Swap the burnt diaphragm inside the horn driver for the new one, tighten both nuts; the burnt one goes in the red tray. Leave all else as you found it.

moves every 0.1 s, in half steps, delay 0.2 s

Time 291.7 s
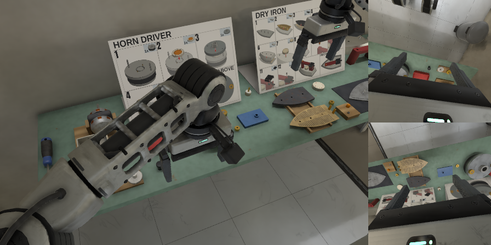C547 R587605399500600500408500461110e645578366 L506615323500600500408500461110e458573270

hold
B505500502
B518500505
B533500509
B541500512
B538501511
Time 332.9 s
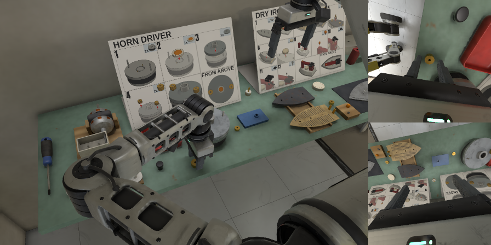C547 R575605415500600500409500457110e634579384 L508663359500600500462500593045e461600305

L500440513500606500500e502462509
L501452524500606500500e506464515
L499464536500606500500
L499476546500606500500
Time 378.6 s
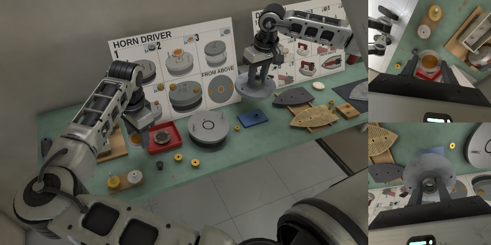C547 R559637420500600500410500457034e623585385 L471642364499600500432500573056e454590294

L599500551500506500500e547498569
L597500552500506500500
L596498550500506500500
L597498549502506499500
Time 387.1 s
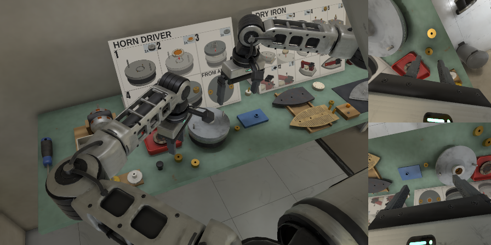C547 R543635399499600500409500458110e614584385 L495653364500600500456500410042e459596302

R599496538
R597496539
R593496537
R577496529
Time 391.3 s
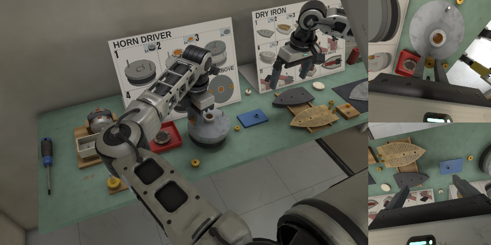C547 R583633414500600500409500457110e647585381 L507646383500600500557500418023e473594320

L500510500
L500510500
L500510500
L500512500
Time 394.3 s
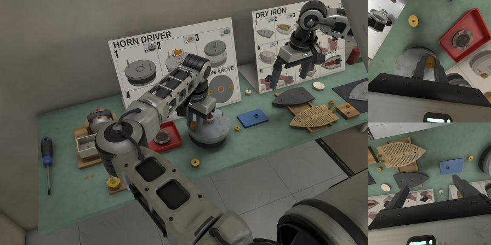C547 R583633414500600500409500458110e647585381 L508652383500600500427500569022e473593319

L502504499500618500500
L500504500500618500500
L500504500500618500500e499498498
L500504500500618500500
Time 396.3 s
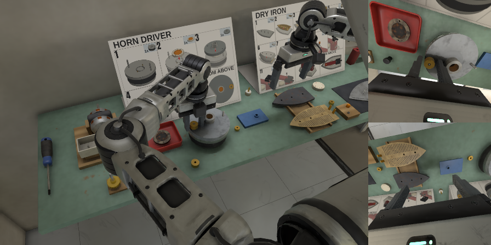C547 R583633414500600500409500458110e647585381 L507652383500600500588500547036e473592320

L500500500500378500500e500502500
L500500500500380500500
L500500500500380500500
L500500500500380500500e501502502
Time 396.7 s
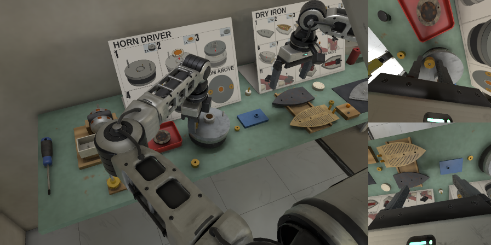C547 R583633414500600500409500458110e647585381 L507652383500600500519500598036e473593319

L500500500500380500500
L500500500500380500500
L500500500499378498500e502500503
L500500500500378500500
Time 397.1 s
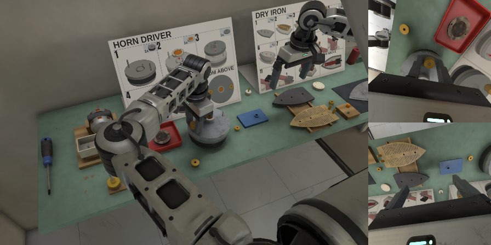C547 R583633414500600500409500457110e647585381 L508652383499600500436499577036e473593319

L500500500500380500500
L500500500500380500500
L500500500500378500500e501500502
L500500500500378500500
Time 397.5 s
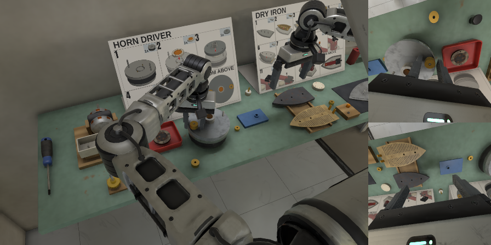C547 R583633414500600500409500458110e647585381 L508652383500600500400500498036e473594320

L500500500502380499500
L500500500502380499500
L500500500500380500500
L500500500500380500500e502500503
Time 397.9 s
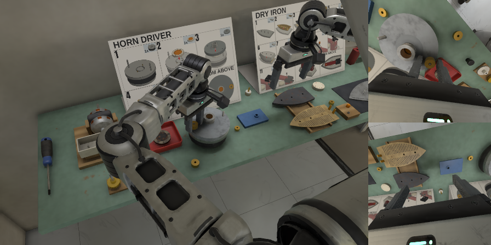C547 R583633414500600500409500458110e647585381 L507652383500600500439500421036e473595320

L500500500500380500500
L500500500500378500500
L500500500500394500476
L500502500500478500500
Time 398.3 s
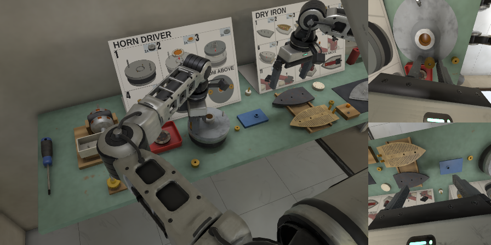C547 R583633414500600500409500457110e647585381 L507652383500600500522500403036e473596319

L500500500500568500500e499494498
L500500500500612500500
L500500500500620500500
L500500500500622500500e497490500
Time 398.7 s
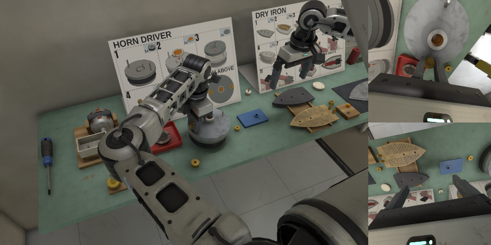C547 R583633414500600500409500457110e647585381 L507652383500600500541500409022e474597319

L500500500500622500500
L500500500500620500500
L500500500500620500500
L500500500500622500500e500490503
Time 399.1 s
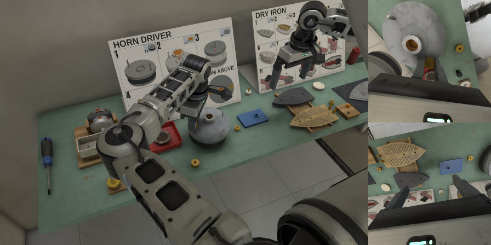C547 R583633414500600500409500457110e647585381 L507652383500600500455500411022e473595319

L501500502500622500500
L501500502500620500500
L501500502500620500500
L501500502500622500500e501494502
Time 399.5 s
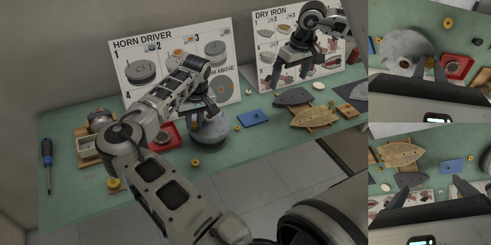C547 R583633414500600500409500458110e647585381 L507652383500600500402500479022e473594319

L501500502500622500500
L501500502500620500500
L501500502500620500500e500496500
L501500502500622500500
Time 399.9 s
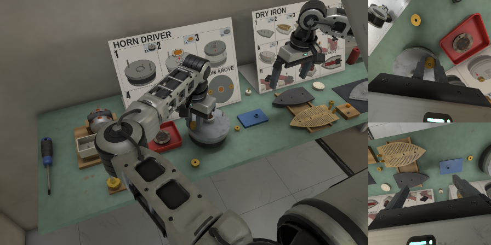C547 R583633414500600500409500457110e647585381 L507652383500600500422500563022e473593319

L501500502500622500500
L501500502500620500500e501494502
L502500499501620502500
L502500499501622502500
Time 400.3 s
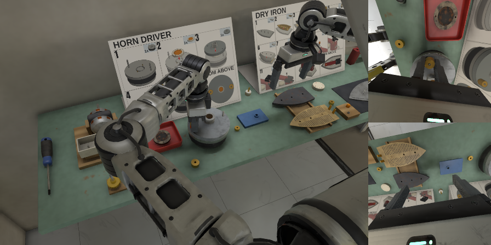C547 R583633414500600500409500457110e647585381 L507652383500600500489500599022e473593320

L502502499500622500500
L502502499500620500500e500496500
L502502499500620500500
L502502499500622500500
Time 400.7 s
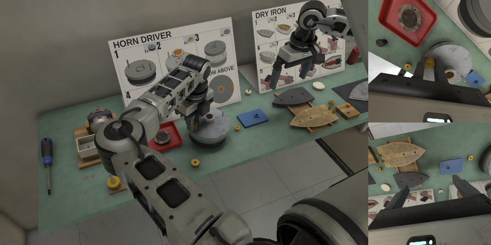C547 R583633414500600500409500458110e647585381 L507652383500600500578500563022e473593320

L500502500500614500500e499498498
L500502500500572500500
hold
L500502500500504500500
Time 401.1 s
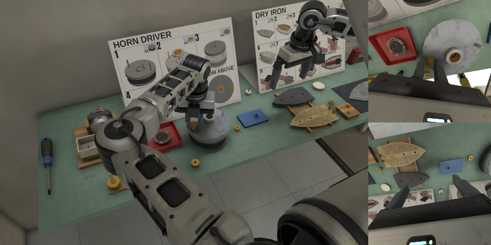C547 R583633414500600500409500457110e647585381 L507652383500600500598500481022e473592320

hold
hold
L499500498500450500515
L499500498500400500514
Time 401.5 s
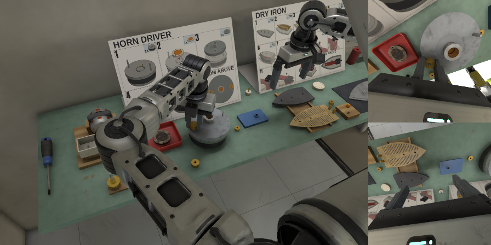C547 R583633414500600500409500458110e647585381 L507652383500600500595500469022e473591320

L499500498500380500500e499500498
L500500500500380500500
L500500500500380500500
L500502500500378500500e500502500
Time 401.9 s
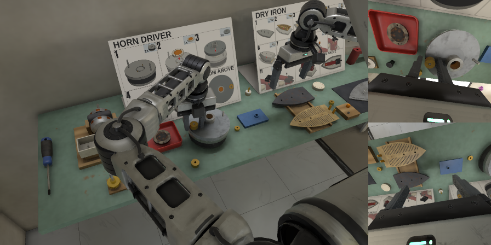C547 R583633414500600500409500458110e647584381 L507652383500600500597500526036e473592319

L498500501500378500500
L500498503500380500500
L501500502500380500500e500502500
L502500499500380500500
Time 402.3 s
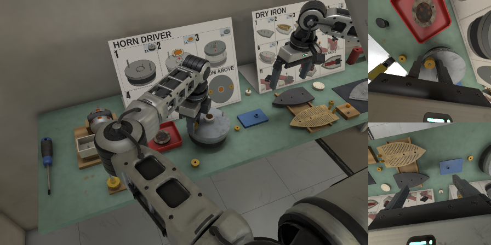C547 R583633414500600500409500457110e647584381 L507652383500600500530500595036e473593319

L500500500500380500500
L500498500500378500500e502498503
L500500500500378500500
L500500500500380500500
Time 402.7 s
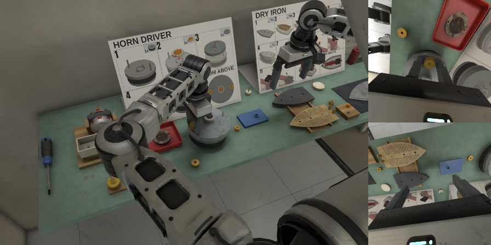C547 R583633414500600500409500458110e647585381 L507652383500600500445500583036e473594319

L500502500499380498500
L500500500500380500500e501500502
L500500500500380500500
L500500500502378499500
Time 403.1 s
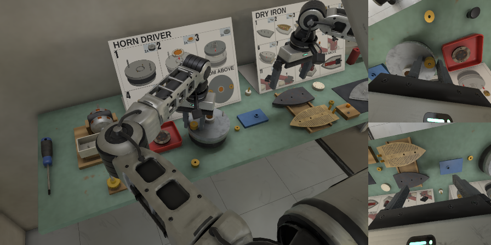C547 R583633414500600500409500458110e647585381 L507652383500600500400500509036e473594320

L499500498500378500500
L499500498500380500500e500502500
L500500500500380500500
L500500500500380500500
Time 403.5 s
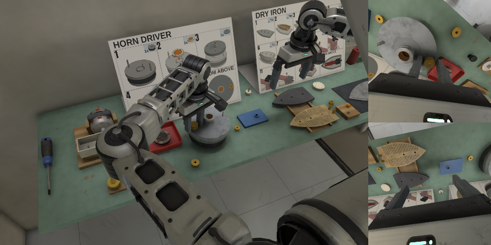C547 R583633414500600500409500457110e647585381 L507652383500600500430500428036e473595319

L500500500500380500500e501502502
L501500502502378499500
L500500500502378499500
L500500500500396500476
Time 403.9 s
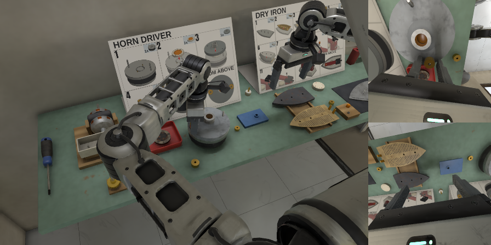C547 R583633414500600500409500457110e647585381 L507652383500600500512500401036e473596319

L500500500500478500500
L500500500500568500500e499494498
L500500500500612500500
L500500500500620500500
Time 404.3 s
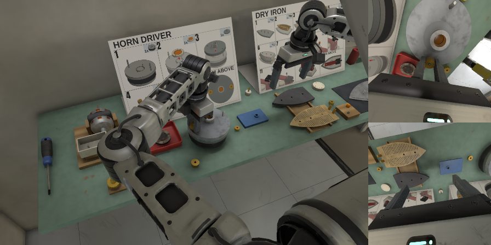C547 R583633414500600500409500458110e647585381 L507652383500600500550500414022e473598319

L500500500500622500500e498490501
L500500500500622500500
L500500500500620500500
L500500500501620502500
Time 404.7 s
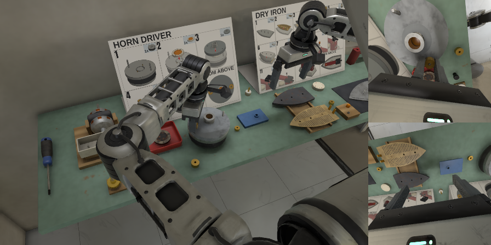C547 R583633414500600500409500457110e647585381 L507652383500600500465500406022e473596319

L500500500501622502500e500490503
L500500500500622500500
L500500500500620500500
L500500500500620500500
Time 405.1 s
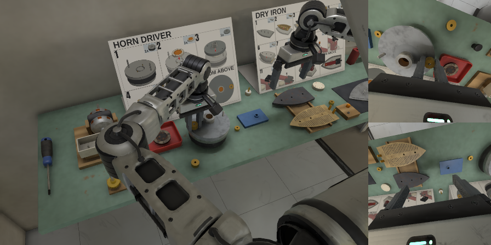C547 R583633414500600500409500458110e647585381 L507652383500600500405500469022e473595319

L500500500500620500500e500494500
L498500501500622500500
L498500501500622500500
L498500501500620500500e499496498
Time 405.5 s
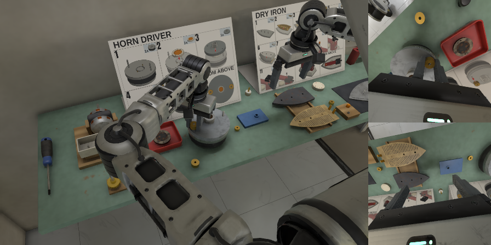C547 R583633414500600500409500458110e647585381 L507652383500600500416500554022e473594319

L500500500500620500500
L500500500500620500500
L500500500501622502500e499494498
L500500500501622502500
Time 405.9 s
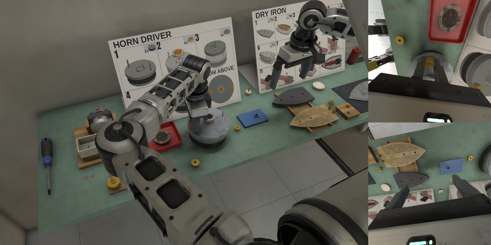C547 R583633414500600500409500457110e647585381 L508652383500600500489500599022e473593320

L500500500500620500500
L500500500500620500500
L500500500500622500500e500490503
Re500502500 L500500500500622500500
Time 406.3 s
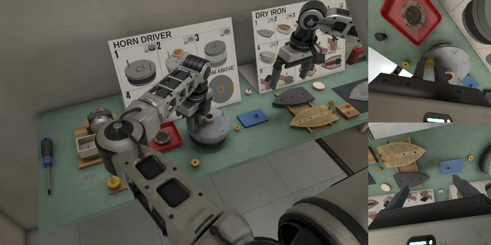C547 R583633414500600500409500457110e647584381 L507652383500600500570500571022e473593320

L500502500500620500500
L500502500500612500500
L500502500500572500500
hold
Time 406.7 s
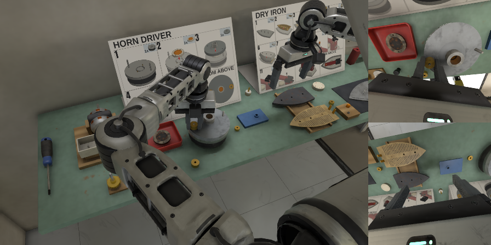C547 R583633414500600500409500458110e647584381 L507652383500600500600500491022e473591320

L500500500500504500500
hold
L500500500500492500514
L500500500500450500500
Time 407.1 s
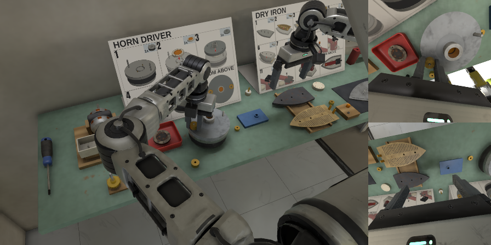C547 R583633414500600500409500457110e647584381 L507652383500600500595500469022e473591320

L500500500500406500500
L500500500500384500500e499500498
L500500500500380500500
L501500502500380500500
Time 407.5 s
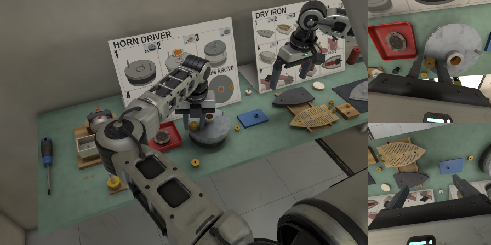C547 R583633414500600500409500458110e647584381 L507652383500600500599500515036e473592320

L501500502500380500500
L500500500500378500500e499498498
L500500500500378500500
L500500500500380500500
